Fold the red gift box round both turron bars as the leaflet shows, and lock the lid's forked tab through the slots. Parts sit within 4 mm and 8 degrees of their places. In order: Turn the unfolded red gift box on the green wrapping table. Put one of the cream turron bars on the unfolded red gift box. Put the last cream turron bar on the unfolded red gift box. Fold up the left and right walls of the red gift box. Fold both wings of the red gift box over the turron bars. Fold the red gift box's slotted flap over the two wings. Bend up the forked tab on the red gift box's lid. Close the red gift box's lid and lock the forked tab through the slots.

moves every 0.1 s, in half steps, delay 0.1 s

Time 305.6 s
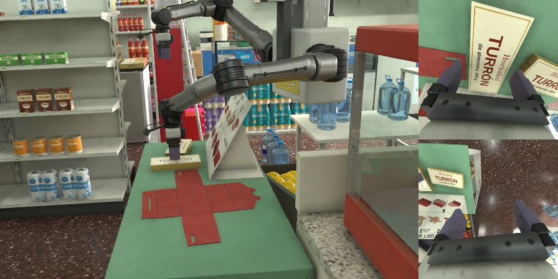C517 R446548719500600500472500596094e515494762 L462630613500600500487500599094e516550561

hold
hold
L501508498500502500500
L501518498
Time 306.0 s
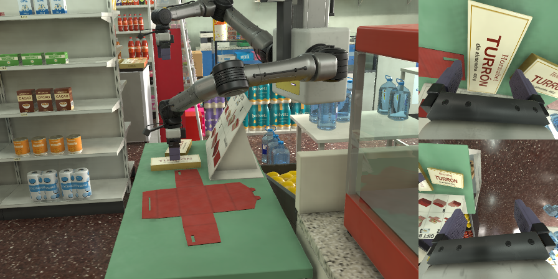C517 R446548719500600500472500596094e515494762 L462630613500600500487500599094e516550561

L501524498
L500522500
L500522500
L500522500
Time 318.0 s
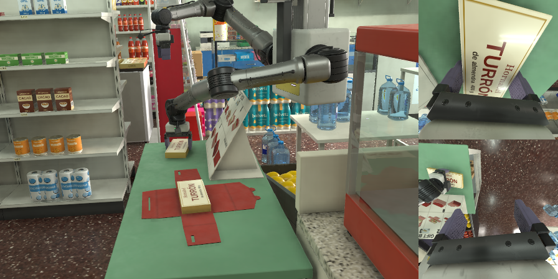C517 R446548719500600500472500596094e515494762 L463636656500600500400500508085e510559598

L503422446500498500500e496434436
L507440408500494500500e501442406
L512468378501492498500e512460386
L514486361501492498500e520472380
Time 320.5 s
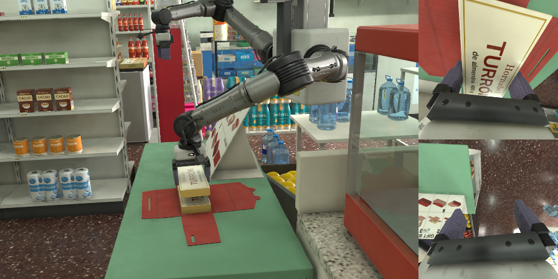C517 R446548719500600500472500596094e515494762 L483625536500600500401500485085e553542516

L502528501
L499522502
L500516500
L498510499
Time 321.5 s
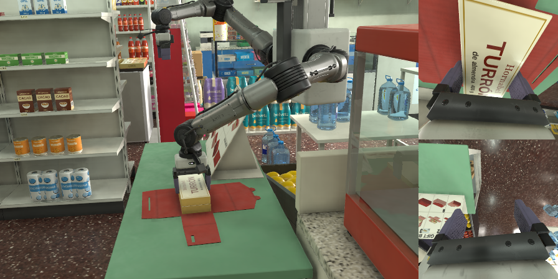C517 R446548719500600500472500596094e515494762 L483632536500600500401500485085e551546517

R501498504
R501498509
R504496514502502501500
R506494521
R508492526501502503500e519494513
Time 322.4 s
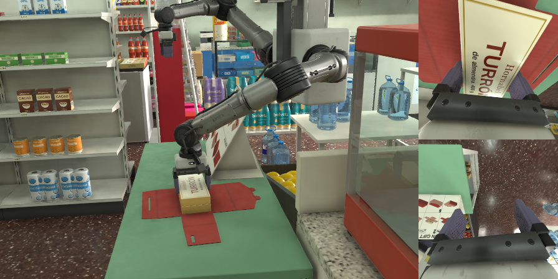C517 R449546726498600501475498597094e520494766 L483632536500600500401500485085e551546517

R519490550499504502500e533502528
R523492554500504500500e537502529
R526496555500506500500e541504530
R528498555499506502500e543508531
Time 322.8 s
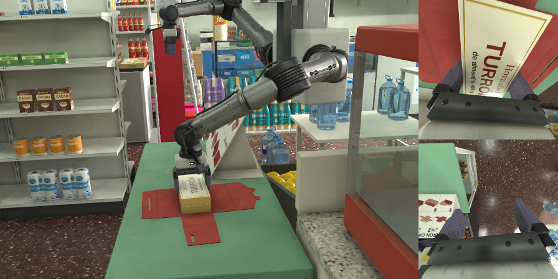C517 R453544737497600501477498597094e528494772 L483632536500600500401500485085e551546517

R532502557e546514534
R534504557498504499500e545516536
R536510556496504499500e545520536
R538514552496502499500e545524536
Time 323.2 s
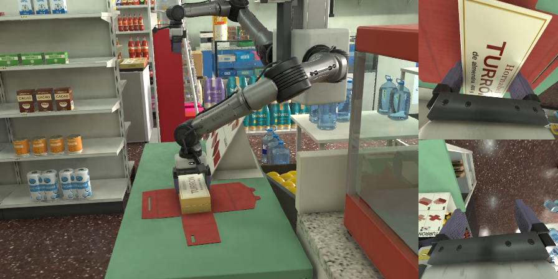C517 R459544749496600500481499598094e537497779 L483632536500600500401500485085e551546517

R537520548494500498500e543530535
R536524543494500498500e541534535
R536530537494498498500e539540534
R536534531492498498500
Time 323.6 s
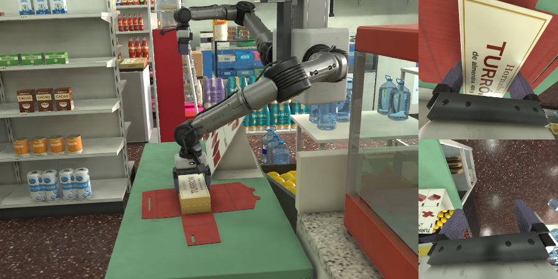C517 R467548759497600496482503598094e546503786 L483632536500600500401500485085e551546517

R534536524490496497500
R532540517490492497500e529550528
R529542507490490499500e520560528 L500500500
R523544499490488499500e515560524
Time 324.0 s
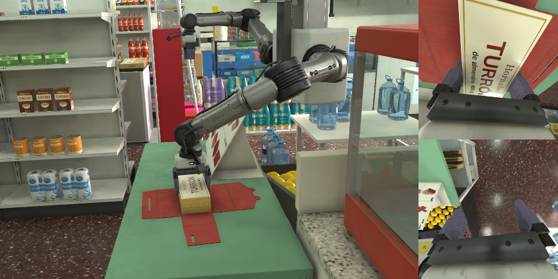C517 R474556764499599490478510597094e553512793 L483632536500600500401500485085e551546517

R520544492490486497500e508556520
R518544485490484497500e505554516
R514542475490482499500e498558514
R510540470490480499500e492556510
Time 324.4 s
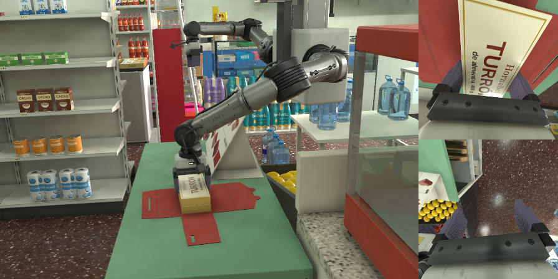C517 R478565763501598482469517594094e555524797 L483632536500600500401500485085e551546517

R506536462492480499500e485556508
R505534459494478500500e480550504
R502528454494476500500e475542500
R501524452496474501500e473540500
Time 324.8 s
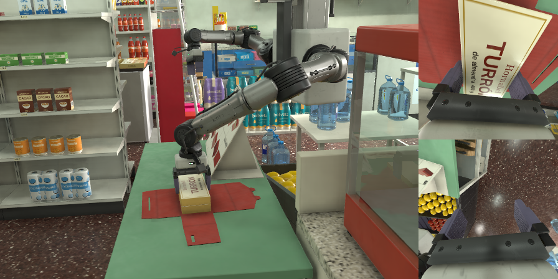C517 R480572755504597477456523587094e552535799 L483632536500600500401500485085e551546517

R500518449497474503500e466536495
R498514449499472504500e466528495
R500512449499472504500e464522495
R498506449501474504500e463518492
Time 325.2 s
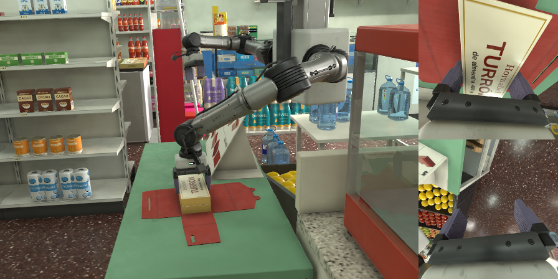C517 R480577745507597476440524576094e546542798 L483632536500600500401500485085e551546517

R498504453503474505500e464512488
R498502455503474505500
R499498458504474506500
R500494460506476506500
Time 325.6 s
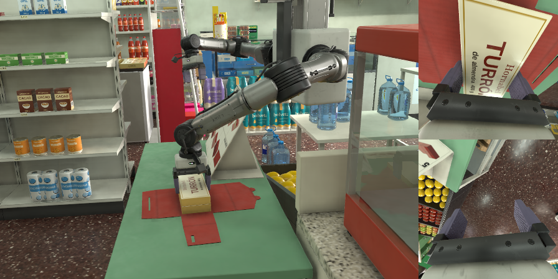C517 R480578735509597478425521563094e539545796 L483632536500600500401500485085e551546517

R500492462506476506500
R500492466506478506500
R501492471506480506500
R502490473509480505500
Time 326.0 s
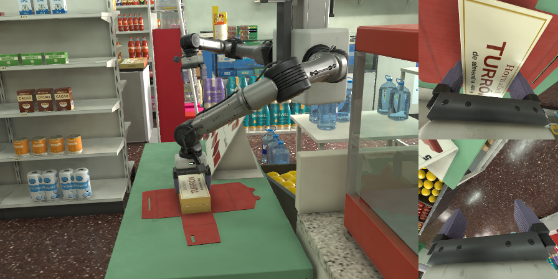C517 R480576727507599484415514550094e532547793 L483632536500600500401500485085e551546517

R501490477509482505500
R500490479509484505500
R501490484507486504500
R502490486507486504500
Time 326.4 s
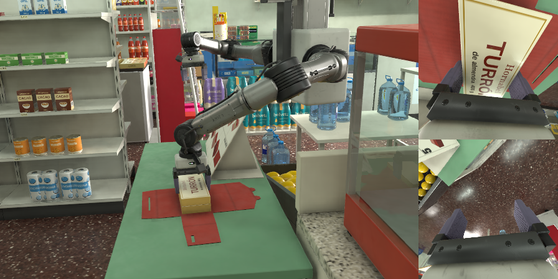C517 R480574722505599491409508540094e526548790 L483632536500600500401500485085e551546517

R501490490506488506500
R501492490507490504500
R501494492505492504500
R502494494505494504500
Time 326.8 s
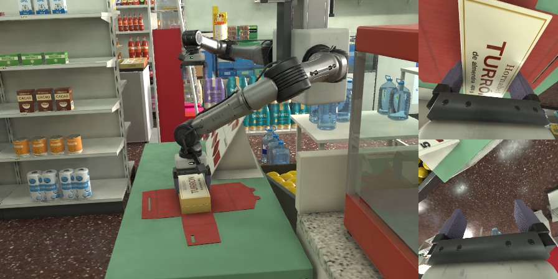C517 R480572720502600496405503532094e522548788 L483632536500600500401500485085e551546517

R501494496504494501500
R501496496504496501500
hold
hold
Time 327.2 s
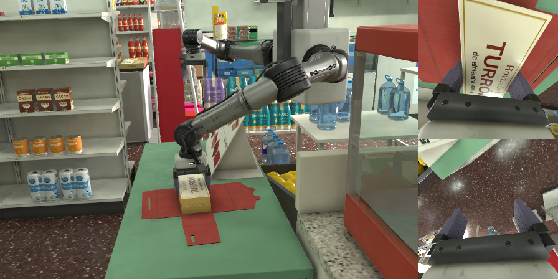C517 R481571719500600500404501528094e520548787 L483632536500600500401500485085e551546517

R500500500500498500500
hold
hold
L500498500
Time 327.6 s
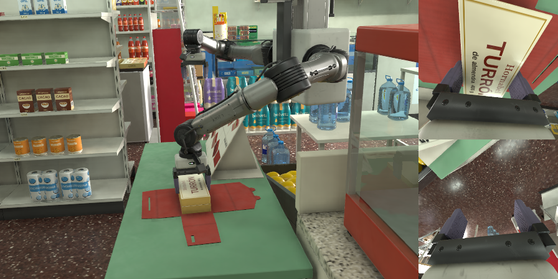C517 R481571719500600500404500527094e520548787 L483632536500600500401500485085e551546517

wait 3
R495508484500498500500 L500500500500500500514
R488518465500496500500 L501498498
R478532438500490500500 L501490490
R470544419500486500500 L502482475
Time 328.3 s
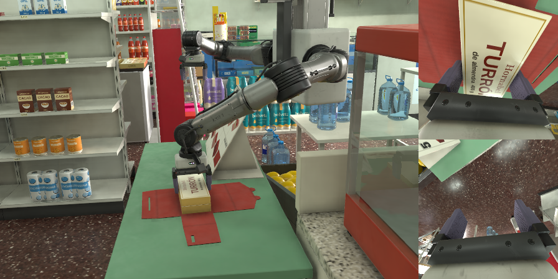C517 R479574714500600500403500525094e517549785 L483631536500600500401500485093e551546517

R465552400500484500500 L506478443
R461554393500484500500 L511480413
R464556391500484500500 L516484392e534498480
R466556392500484500500 L519486384
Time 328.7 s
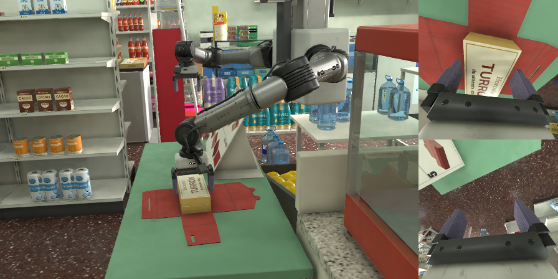C517 R472584694501600500401500514094e502555770 L485627523500600500401500485094e556545514

R470554391499484502500e441530409 L518494382
R475552389499484502500e447526405 L518506380
R485550386499486502500e454528403 L519520384
R492550384498488499500e459528398 L518528388
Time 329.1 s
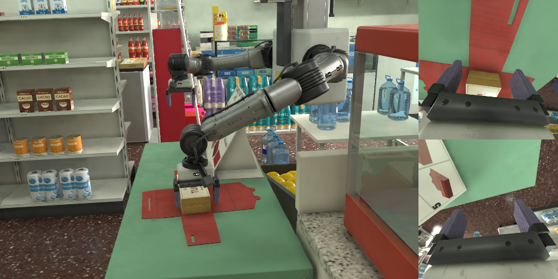C517 R466596671500600501400500502094e489562751 L489627498500600501401500485094e562547511

R502548383498488499500 L516532394
R506544384499488502500 L515532404
R511542384499490502500 L510526430
R513544382500490500500 L507518454
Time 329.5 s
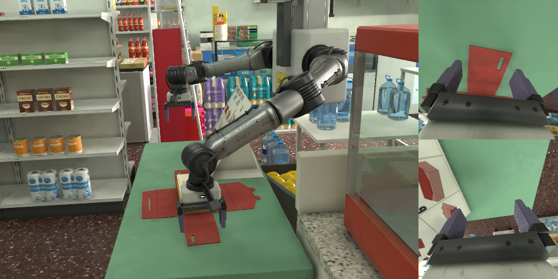C517 R467605647500600500400500494094e482568729 L492633477500600501401501485094e559555512

R513544382500490500500 L501510477
R513544382499490502500
R512542386497492501500
R512542392498494499500
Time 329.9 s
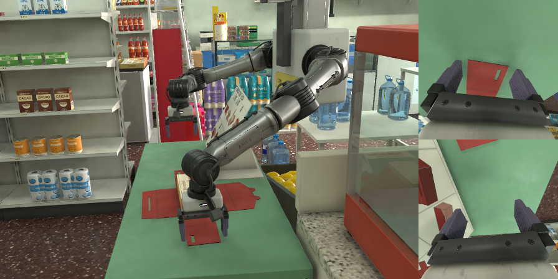C517 R470614622500600501401500487094e480573706 L493635473500600500401500485094e556559514

R513544403
R511540413499498502500
R509532434
R504522455e513500454
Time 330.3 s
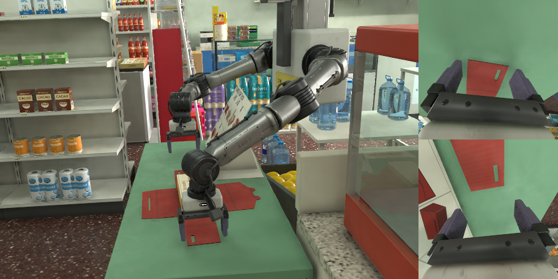C517 R473623603500600500401500484094e484577685 L493635473500600500401500485094e556559514

R500512479
hold
hold
R500500500
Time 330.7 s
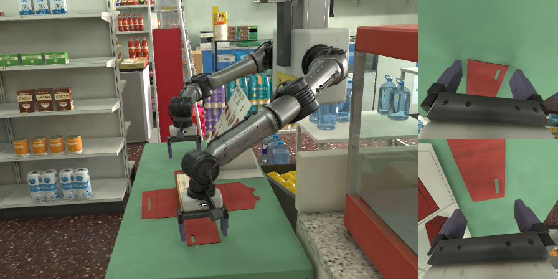C517 R473625599500600500401500484094e486577679 L493635473500600500401500485094e556559514

hold
Re492474499
Re485450501
Re483436494
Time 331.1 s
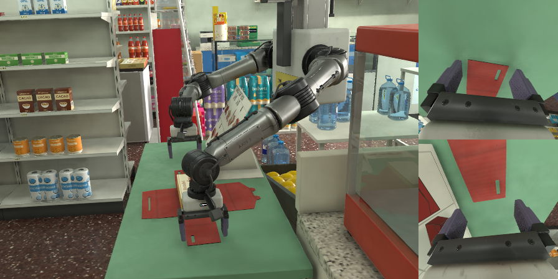C517 R473625598500600500401500484094e486575679 L493635473500600500401500485094e556559514

Re487436496
Re490434491
Re494436487
Re497438482
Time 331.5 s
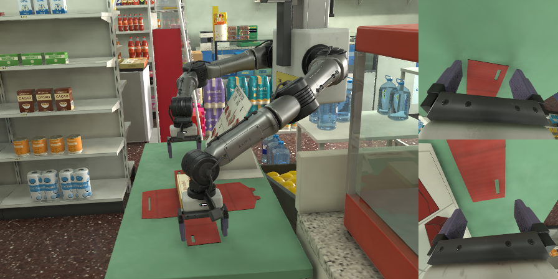C517 R473625598500600500401500484094e483562678 L493635473500600500401500485094e556559514

Re501438477
Re504446482
hold
hold
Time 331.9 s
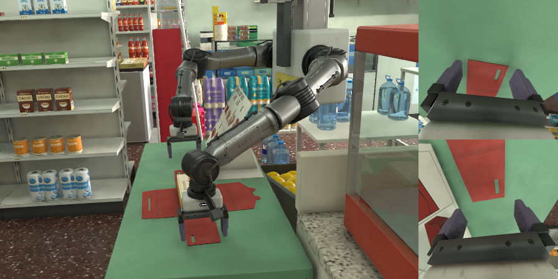C517 R473625598499600500401499485094e483550674 L493635473500600500401500485094e556559514

hold
hold
R500504500 L500500500
R501524503 L499504502
R503546503 L499510502
